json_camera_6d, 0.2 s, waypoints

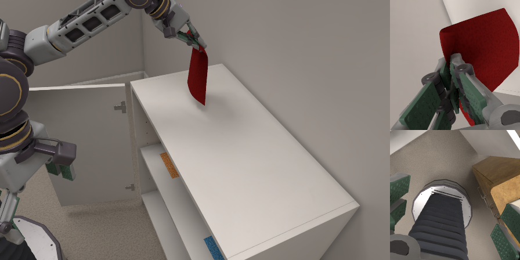R -252 116 499, -7 73 68, -33 62 -71, 112. L 9 -258 914, 64 38 66, -70 64 31, 2. Camera 1480, 7 -73 -68
{"right": {"position": [-0.252, 0.116, 0.499], "rotation": [0.940, 0.275, -0.203, -0.335, 0.624, -0.706], "gripper": 0.112}, "left": {"position": [0.009, -0.258, 0.914], "rotation": [0.303, 0.670, -0.678, -0.705, 0.636, 0.314], "gripper": 0.002}}

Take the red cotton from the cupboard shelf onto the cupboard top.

{"right": {"position": [-0.252, 0.116, 0.499], "rotation": [0.940, 0.275, -0.203, -0.335, 0.624, -0.706], "gripper": 0.112}, "left": {"position": [0.035, -0.289, 0.949], "rotation": [0.311, 0.671, -0.674, -0.717, 0.631, 0.297], "gripper": 0.000}}
